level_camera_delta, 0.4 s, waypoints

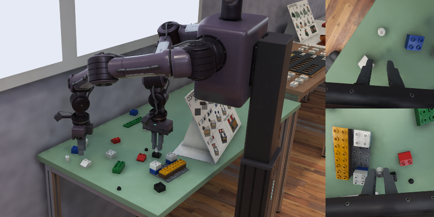R 9 838 1543, 0 100 0, -88 0 47, 15. L -289 864 1543, 1 100 0, 5 0 100, 29. Base. Camera 917, 1 40 92, 100 -4 0

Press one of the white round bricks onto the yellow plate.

R560510438499491500485 L439511501500487501500 B500500500
